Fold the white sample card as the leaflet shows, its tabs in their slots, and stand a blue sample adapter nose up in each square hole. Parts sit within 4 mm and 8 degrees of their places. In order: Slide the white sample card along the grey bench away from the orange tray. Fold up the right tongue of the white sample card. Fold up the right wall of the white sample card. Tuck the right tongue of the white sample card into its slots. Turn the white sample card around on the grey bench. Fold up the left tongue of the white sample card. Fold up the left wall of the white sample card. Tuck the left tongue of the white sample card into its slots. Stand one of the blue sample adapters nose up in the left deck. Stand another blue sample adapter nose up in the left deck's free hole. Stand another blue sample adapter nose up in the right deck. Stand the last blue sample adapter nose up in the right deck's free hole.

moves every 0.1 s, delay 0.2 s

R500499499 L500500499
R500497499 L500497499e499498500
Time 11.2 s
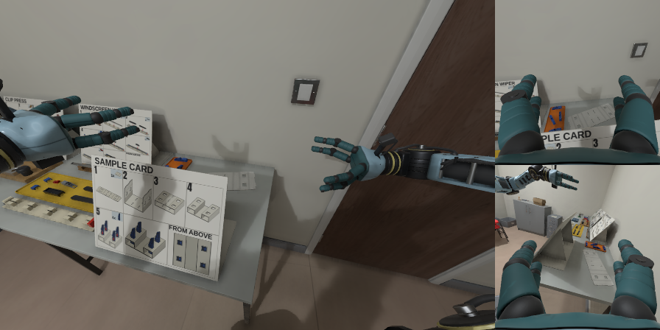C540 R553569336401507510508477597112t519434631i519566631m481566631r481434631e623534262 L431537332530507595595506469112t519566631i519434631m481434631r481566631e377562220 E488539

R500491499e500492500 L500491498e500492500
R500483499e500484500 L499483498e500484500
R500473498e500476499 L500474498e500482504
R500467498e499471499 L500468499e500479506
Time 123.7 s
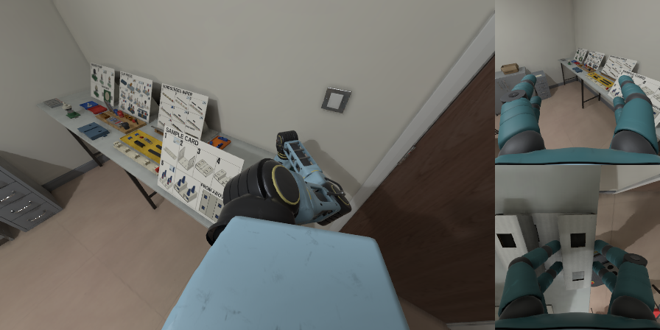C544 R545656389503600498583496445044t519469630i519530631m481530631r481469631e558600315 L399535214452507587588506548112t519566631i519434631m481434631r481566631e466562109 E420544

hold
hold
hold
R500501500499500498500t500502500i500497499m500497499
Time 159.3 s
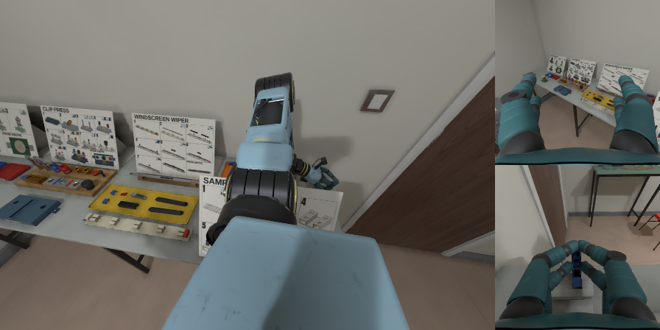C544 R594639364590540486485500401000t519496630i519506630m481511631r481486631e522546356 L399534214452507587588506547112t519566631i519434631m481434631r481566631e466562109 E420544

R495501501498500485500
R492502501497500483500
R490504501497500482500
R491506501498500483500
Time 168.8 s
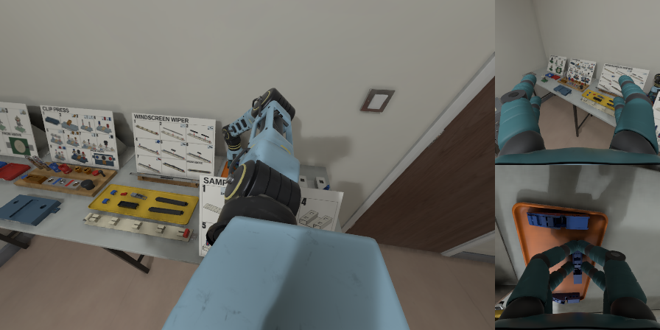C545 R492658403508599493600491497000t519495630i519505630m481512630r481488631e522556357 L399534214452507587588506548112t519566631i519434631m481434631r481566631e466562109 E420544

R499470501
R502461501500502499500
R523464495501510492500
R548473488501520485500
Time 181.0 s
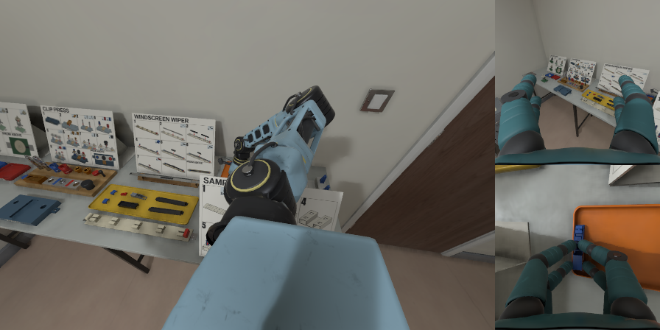C544 R486656373471593478510526596000t519492631i519507632m481515631r481485632e544552350 L399534214452507587588506548112t519566631i519434631m481434631r481566631e466562109 E420544

Rt500514491i500477485m500475488r500527487
Rt500518489i500471480m500470483r500532481
hold
Rt500515491i500473482m500473484r500531482
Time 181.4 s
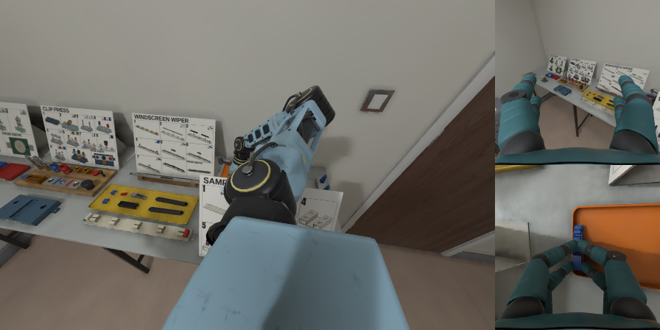C544 R486656373471593478510526596000t519495629i519506630m481511630r481487631e544552350 L399534214452507587588506548112t519566631i519434631m481434631r481566631e466562109 E420544

Rt500514492i500474484m500479488r500525486
hold
Ri500475484
Rt500506496i500484490m500487493r500517491
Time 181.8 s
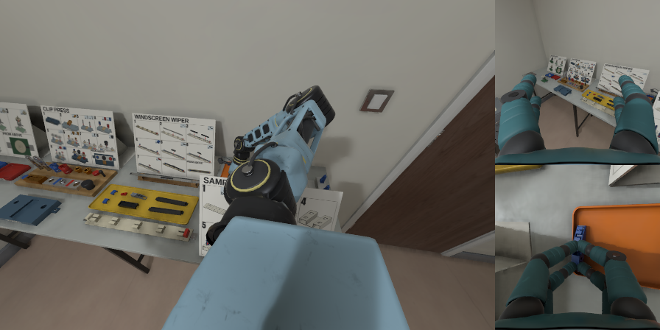C544 R486656373472593478510526596000t519495629i519505630m481507629r481490630e544552350 L399534214452507587588506548112t519566631i519434631m481434631r481566631e466562109 E420544

Rt500492500i500503498m500504499r500499498
Rt500482502i500517501m500515502r500487501
Rt500482502i500519502m500517503r500484502
Rt500487502m500516503r500483503
Rm500508501r500488501
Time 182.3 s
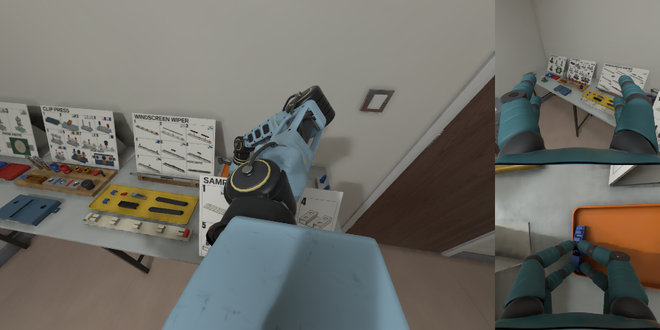C544 R486656373472593478510526596024t519479631i519519631m481520630r481480631e544552350 L399534214452507587588506548112t519566631i519434631m481434631r481566631e466562109 E420544

Rm500503500r500497500
Rr500501500
hold
R500499499501500500500m500502501r500502500
R496497499505501498500
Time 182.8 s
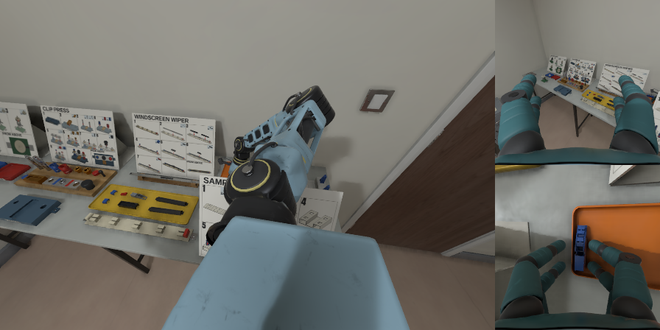C544 R486656373472593478510526596032t519476631i519524631m481524631r481475631e544552350 L399534214452507587588506548112t519566631i519434631m481434631r481566631e466562109 E420544

R491495500509501496500
R487494499512501494500
R485493499514501493500m500499500
R484492499515501493500
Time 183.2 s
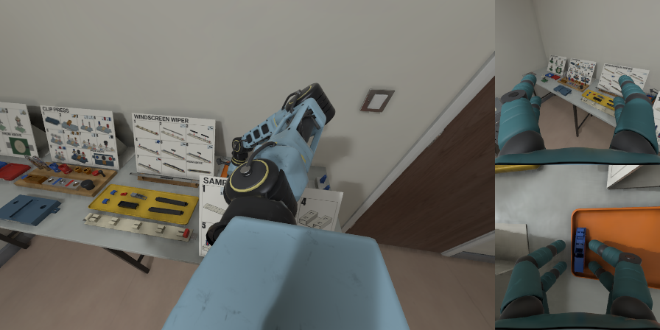C545 R484655374475596485512518598032t519476631i519524631m481525632r481475631e543549350 L399534214452507587588506548112t519566631i519434631m481434631r481566631e466562109 E420544

R484492499515500494500e491492503
R488494499511500496500
hold
hold
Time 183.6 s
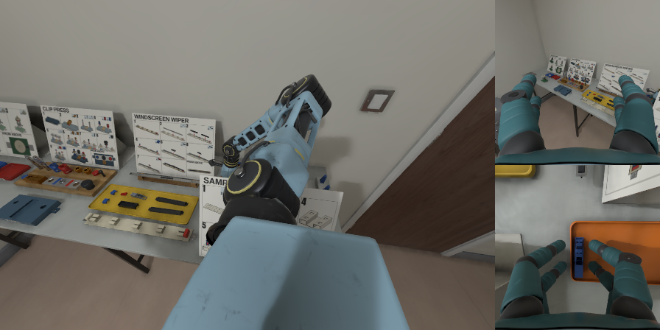C544 R479653374482598500513503599032t519476631i519524631m481525632r481475631e540546351 L399534214452507587588506548112t519566631i519434631m481434631r481566631e466562109 E420544

hold
hold
hold
R501504500500501500500
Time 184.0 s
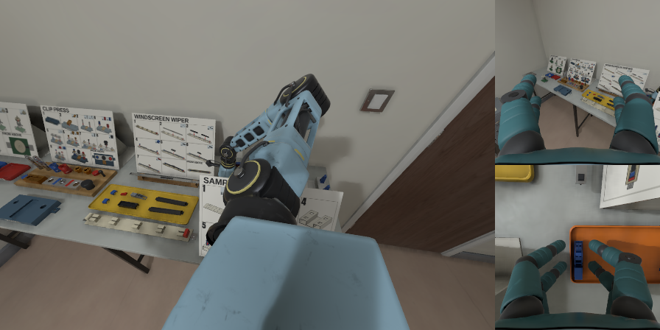C544 R479653374482598502513500599032t519476631i519524631m481525632r481475631e539546351 L399534214452507587588506548112t519566631i519434631m481434631r481566631e466562109 E420544

R502509501
R502510501
R501509501500501500500
hold
hold
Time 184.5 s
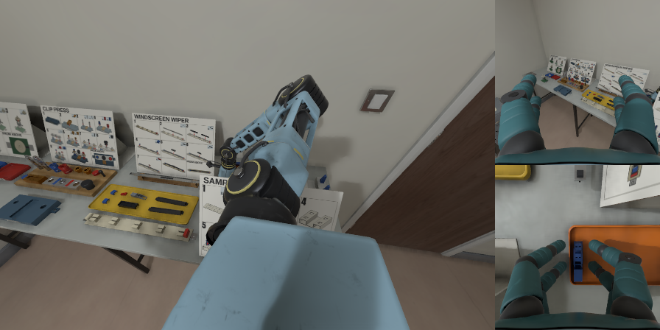C544 R479656374482598502514500599032t519476631i519524631m481525632r481475631e538547352 L399534214452507587588506548112t519566631i519434631m481434631r481566631e466562109 E420544

hold
hold
Rt500506500i500495500m500494500r500505500
hold
Rt500506500i500495500m500494500r500505500
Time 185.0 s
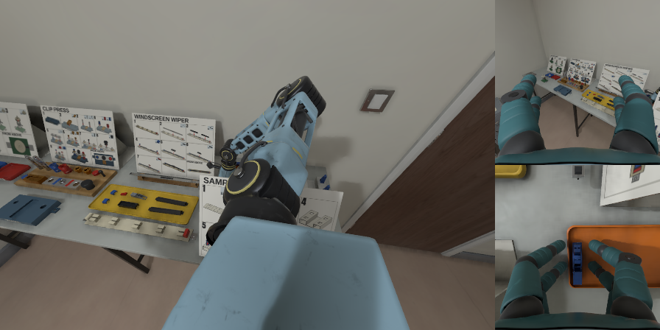C544 R479656374483598502515500599031t519476631i519523631m481524632r481476631e538547352 L399534214452507587588506548112t519566631i519434631m481434631r481566631e466562109 E420544

Rt500506500i500495500m500494500r500505500
Rt500506500i500495500m500494500r500505500
Rt500506500i500495500m500494500r500505500
Rt500506500i500495500m500494500r500505500
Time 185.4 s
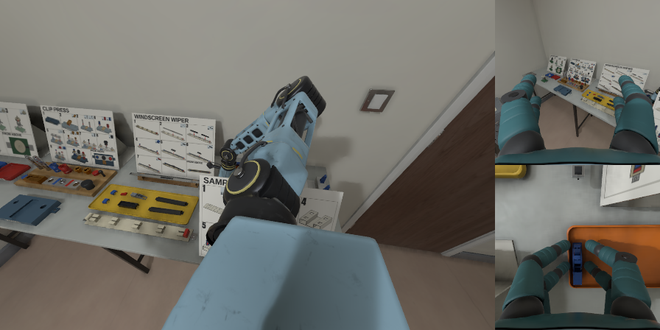C544 R479656374483598502515500599016t519485631i519517631m481516632r481482631e538547352 L399534214452507587588506548112t519566631i519434631m481434631r481566631e466562109 E420544

Rt500506500i500495500m500494500r500505500
Rt500506500i500495500m500499500r500501500
Rt500506500i500495500m500499499
Ri500495500
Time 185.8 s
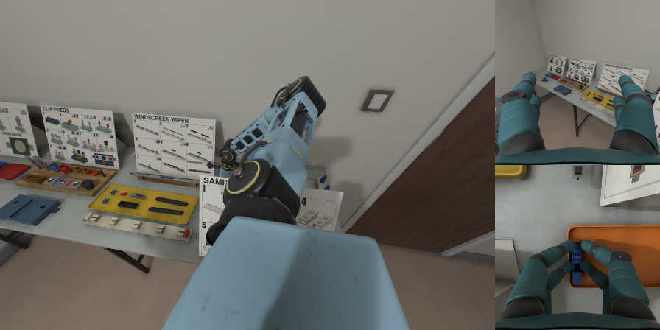C544 R479656374483598502515500599004t519492631i519512631m481513632r481485632e538547352 L399534214452507587588506548112t519566631i519434631m481434631r481566631e466562109 E420544

Ri500495500
Rt500502499i500498499m500496499r500504499
Rt500505497i500493497m500491497r500509497
Rt500508496i500489494m500486495r500513495
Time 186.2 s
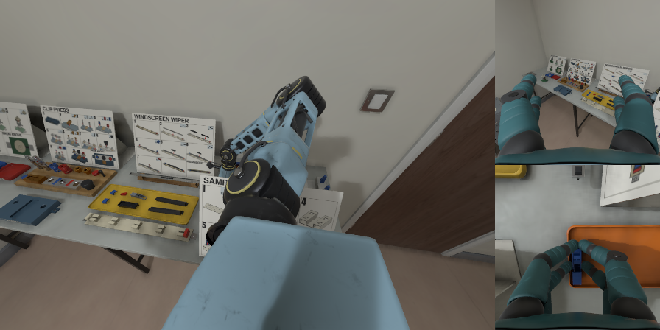C544 R479656374483598502515500599000t519496631i519508631m481512632r481485631e538547352 L399534214452507587588506548112t519566631i519434631m481434631r481566631e466562109 E420544

Rt500509495i500487493m500485493r500515494
Rt500508496
Ri500488494m500486494
R501498501500499500500
R502497502500497500500
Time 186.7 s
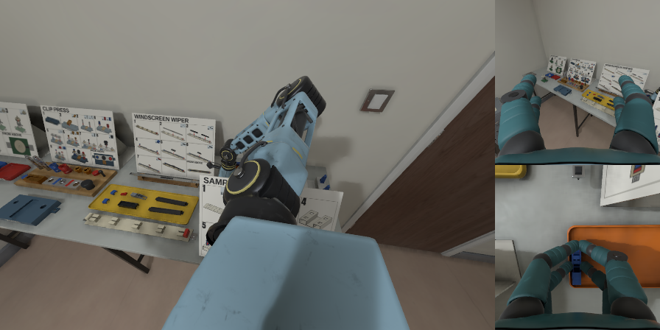C544 R479656374483598502515500599000t519496630i519508631m481511631r481485631e538547352 L399534214452507587588506548112t519566631i519434631m481434631r481566631e466562109 E420544

R503497508500493500500
R505498513501489500500
R506499518501486500500
R506499520500484500500
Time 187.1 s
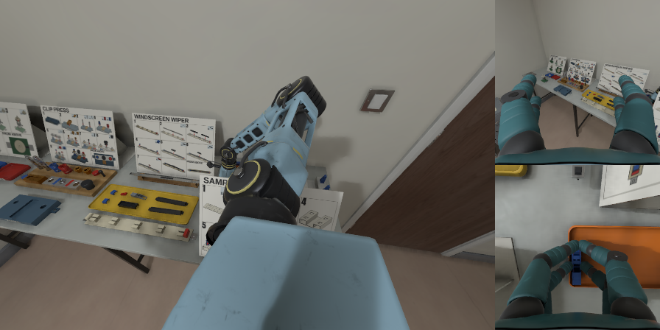C544 R479656376483598501509500600000t519496630i519508631m481511631r481485631e538547352 L399534214452507587588506548112t519566631i519434631m481434631r481566631e466562109 E420544

R505500515500487500500
R503502509
hold
hold
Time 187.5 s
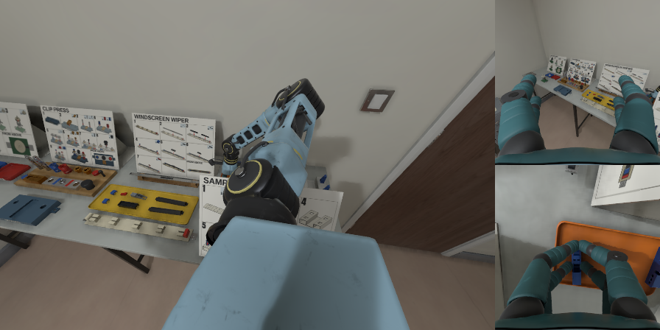C545 R481656381483598499494500600000t519496630i519508631m481511631r481485631e537549352 L399534214452507587588506547112t519566631i519434631m481434631r481566631e466562109 E420544

hold
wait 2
Rt500502498i500494496m500492496r500509496
Rt500491500i500505499m500502498r500501498
Rt500484501i500512501m500509500r500495500
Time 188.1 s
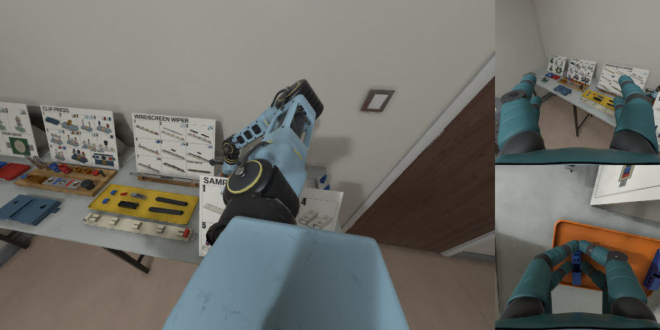C544 R481656382483598499493500600000t519496630i519508631m481511631r481485631e537549353 L399534214452507587588506548112t519566631i519434631m481434631r481566631e466562109 E420544

Rt500485501i500513501m500509500r500494500
Rm500509501r500493501
Rt500496500m500504500r500496500
Rm500501500r500499500
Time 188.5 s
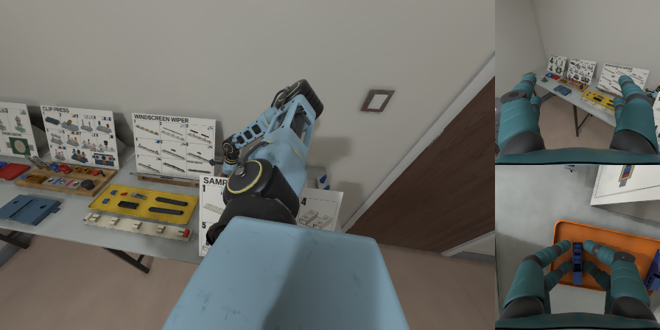C544 R481656382483598499493500600022t519481631i519519631m481520631r481480631e537549353 L399534214452507587588506548112t519566631i519434631m481434631r481566631e466562109 E420544

hold
R500500499500500496500
R498502499501500492500
R497503498501500488500
R496504498501500487500
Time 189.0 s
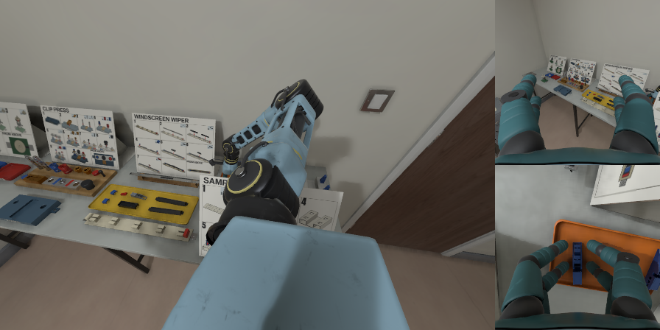C544 R481657382486599499493500600025t519479631i519521631m481521631r481479631e536549353 L399534214452507587588506548112t519566631i519434631m481434631r481566631e466562109 E420544

R496503498501500486500
R496503498501500487500
R498502498501500490500
hold
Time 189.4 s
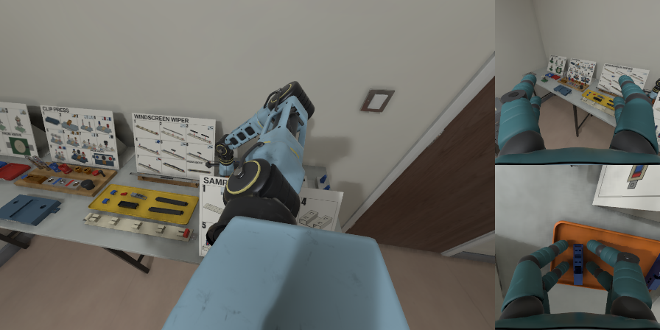C544 R480658381500600500493500600025t519479631i519521631m481521631r481479631e531552355 L399534214452507587588506548112t519566631i519434631m481434631r481566631e466562109 E420544

hold
hold
hold
hold
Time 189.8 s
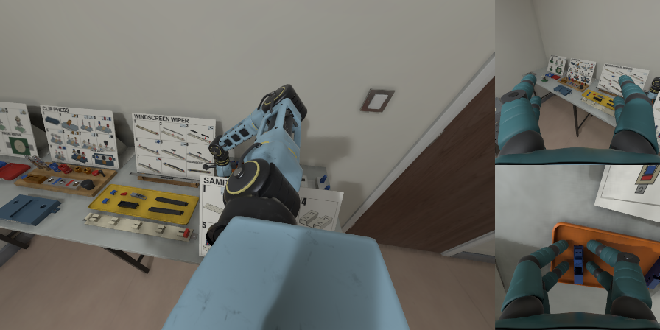C544 R480658381505600500493500600025t519479631i519521631m481521631r481479631e529553356 L399534214452507587588506548112t519566631i519434631m481434631r481566631e466562109 E420544

Rt500505500i500495500m500495500r500505500
hold
Rt500505500
Rt500505500i500495500m500495500r500505500
Rt500505500i500495500m500495500r500505500
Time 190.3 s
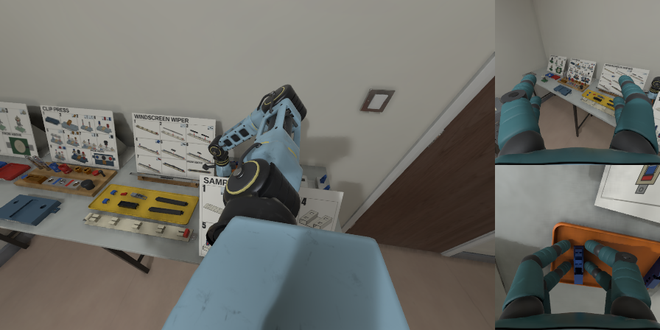C544 R480658381505600500493500600016t519484631i519517631m481517631r481484631e529553356 L399534214452507587588506548112t519566631i519434631m481434631r481566631e466562109 E420544

Rt500505500m500495500
Rt500505500i500495500m500501500r500499500
Rt500505500i500495500m500501500r500499500
Rt500505500i500495500
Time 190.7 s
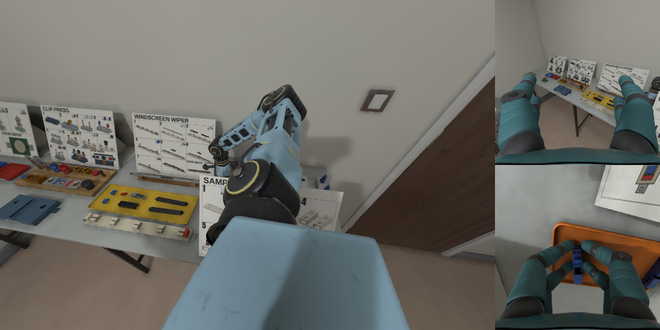C544 R480658381505600500493500600006t519490631i519512631m481515632r481486631e529553356 L399534214452507587588506548112t519566631i519434631m481434631r481566631e466562109 E420544

Rt500505500i500495500
Ri500495500
Rt500504498i500494497m500492497r500508497
Rt500511495i500484492m500482493r500518493
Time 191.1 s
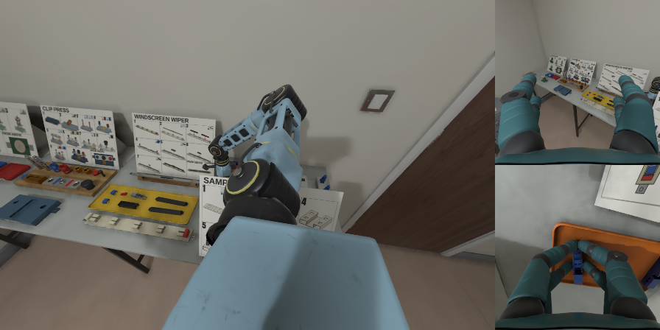C544 R480658381505600500493500600000t519494632i519508632m481516631r481485631e529553356 L399534214452507587588506548112t519566631i519434631m481434631r481566631e466562109 E420544

hold
Rt500512494i500482491m500481492r500519492
Rt500513493i500480489m500479490r500521490
Rt500515492i500477487m500476488r500524488
R500498499t500518489i500473483m500472484r500528484
R500492499t500519488i500471480m500469482r500531482
R500484499
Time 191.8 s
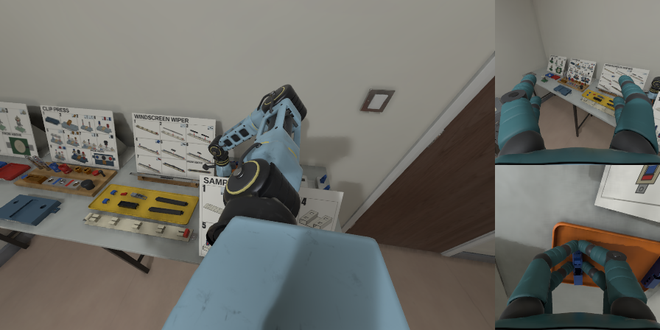C544 R480658381505600500493500600000t519496631i519506631m481513631r481488631e529553356 L399534214452507587588506548112t519566631i519434631m481434631r481566631e466562109 E420544

R500471500r500530482
R502462499500503499500
R516466497501516495500
R533476494502530490500e517487492
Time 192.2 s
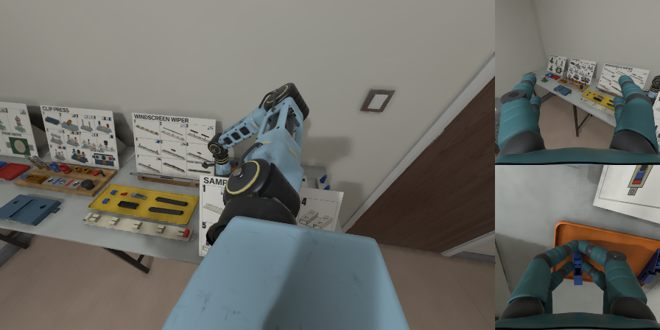C545 R479651381505600500494500600000t519497630i519506631m481513631r481488631e532550355 L399534214452507587588506548112t519566631i519434631m481434631r481566631e466562109 E420544

R547485492504542485500e515488492
R554489491506548483500e514488492
R556490491508550481500
R557490491510550481500
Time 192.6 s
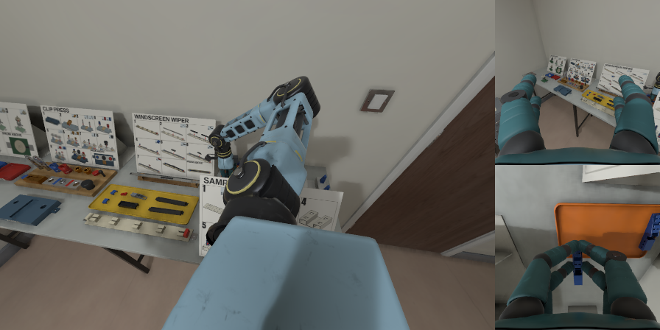C544 R489645380515599500524496597000t519497630i519506631m481513631r481488631e537546352 L399534214452507587588506547112t519566631i519434631m481434631r481566631e466562109 E420544

R557489491513549481500
R556488491515548480500
R556488491518548480500
R555488491520547479500e505489494
